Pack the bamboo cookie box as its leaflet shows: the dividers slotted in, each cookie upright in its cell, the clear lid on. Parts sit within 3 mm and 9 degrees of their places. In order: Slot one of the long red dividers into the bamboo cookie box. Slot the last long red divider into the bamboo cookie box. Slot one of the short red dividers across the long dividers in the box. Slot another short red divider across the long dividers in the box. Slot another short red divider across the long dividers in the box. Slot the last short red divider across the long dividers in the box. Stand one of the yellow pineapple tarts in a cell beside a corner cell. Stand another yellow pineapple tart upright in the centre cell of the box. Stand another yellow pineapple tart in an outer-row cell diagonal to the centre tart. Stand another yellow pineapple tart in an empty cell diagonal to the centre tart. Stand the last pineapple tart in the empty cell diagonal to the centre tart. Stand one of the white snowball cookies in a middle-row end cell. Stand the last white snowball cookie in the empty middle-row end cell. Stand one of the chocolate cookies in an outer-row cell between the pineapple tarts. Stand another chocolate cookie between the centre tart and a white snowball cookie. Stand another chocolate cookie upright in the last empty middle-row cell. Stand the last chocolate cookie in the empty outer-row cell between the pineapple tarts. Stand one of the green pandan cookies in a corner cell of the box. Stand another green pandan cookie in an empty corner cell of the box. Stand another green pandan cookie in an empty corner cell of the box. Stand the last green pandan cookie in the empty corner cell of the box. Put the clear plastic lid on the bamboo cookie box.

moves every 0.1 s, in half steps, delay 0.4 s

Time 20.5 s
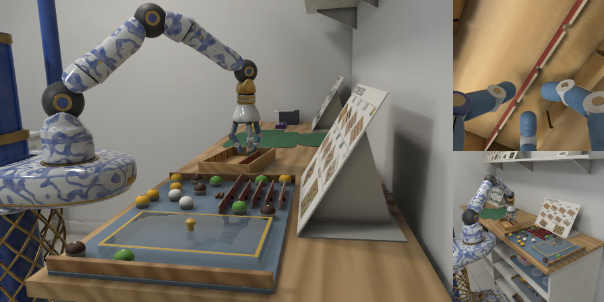C511 R518561573500600500593500462029t500477647i520511646m481511646e448460551

hold
R498494493
R498486485
R496478472
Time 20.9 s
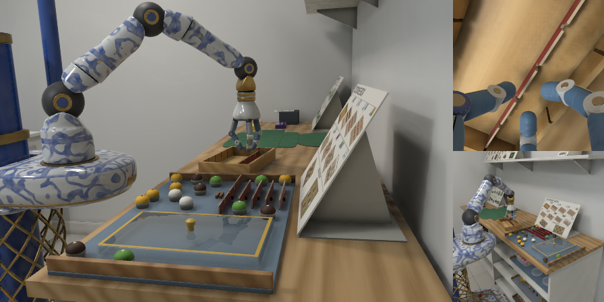C511 R518560573500600500593500462029t500477647i520511646m481511646e448460551

R492474461
R491472444500498500500
R489476428499496501500
R489484414499496501500
R488492409500494500500
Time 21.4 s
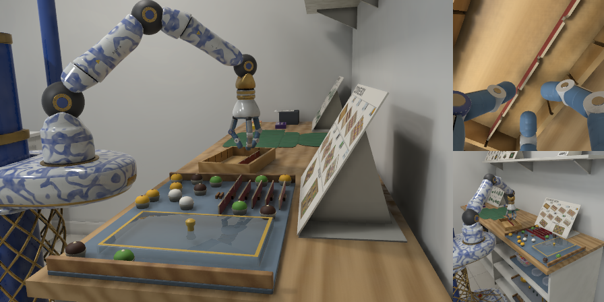C511 R517557569500600500593500462029t500477647i520511646m481511646e446457548

R487496407500494500500
R487498404497494500500
R484498405497496500500
R485498406500494500500
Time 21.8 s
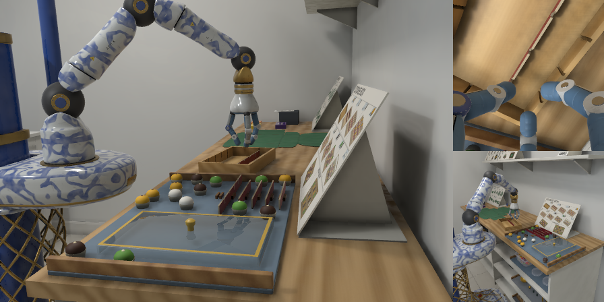C511 R515553554500600500594500465029t500477647i520511646m481511646e442452540

R484500407500494500500
R484502410499494501500
R485500409499496501500
R485498406500496500500
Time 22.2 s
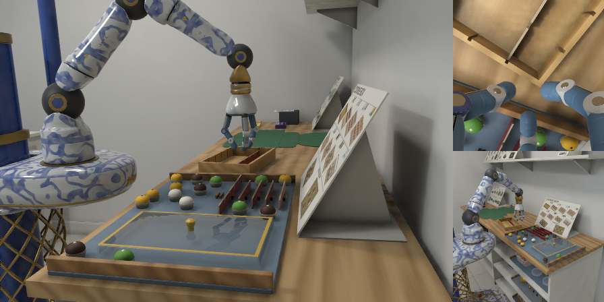C511 R512552534501600499595499468029t500477647i520511646m481511646e440449532

R484498405499494499500
R484500405499494499500
R487504404497494500500
R488508409499494501500
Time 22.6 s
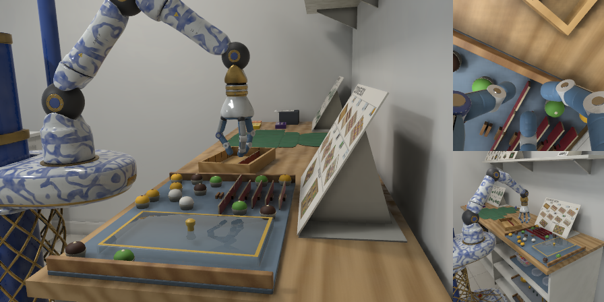C511 R509552514501600500596499472029t500477647i520511646m481511646e438448524

R489524423
R491540438499498499500
R494550465499498499500
R496548486
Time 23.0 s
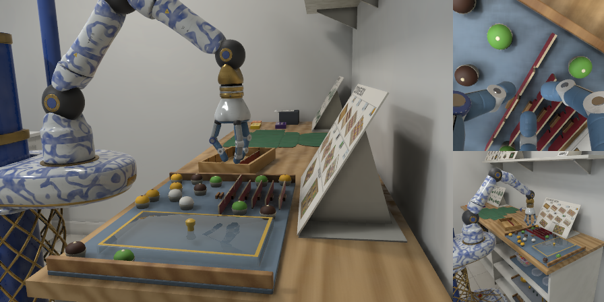C511 R505553494501600499597499477029t500477647i520511646m481511646e438449515

R498536496
R500524497
R500510500
hold
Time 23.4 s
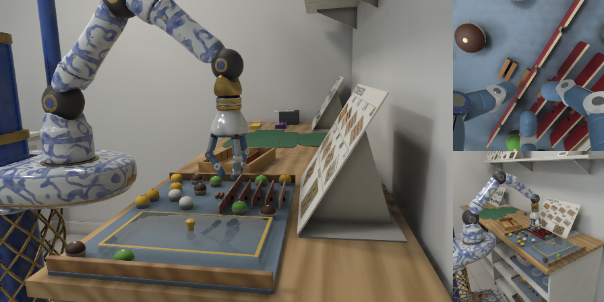C511 R504561484501600499598499479029t500477647i520511646m480511646e442453510

hold
R500500500
hold
R501506499
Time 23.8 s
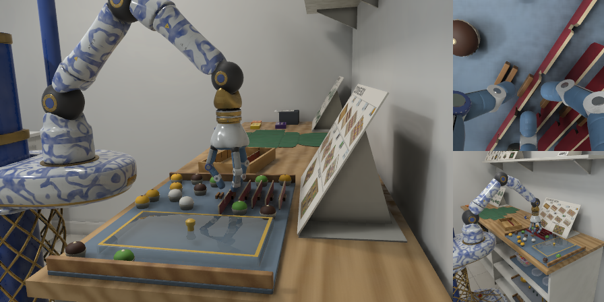C511 R504566483501600499598499479029t500477647i520511646m481511646e443454510

R504512498
R503514500
R501512501
R500508500
R500504500
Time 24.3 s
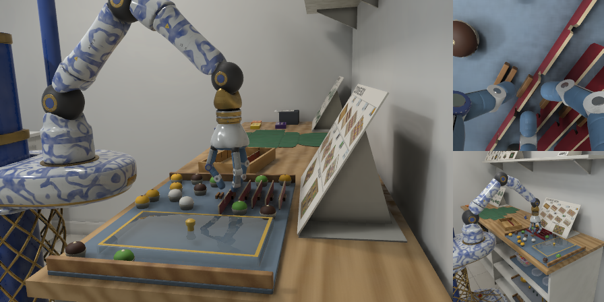C511 R504567483501600499598498479029t500477647i520511646m480511646e444455509

R500502500
hold
hold
Rt500505500i496498500m504498500
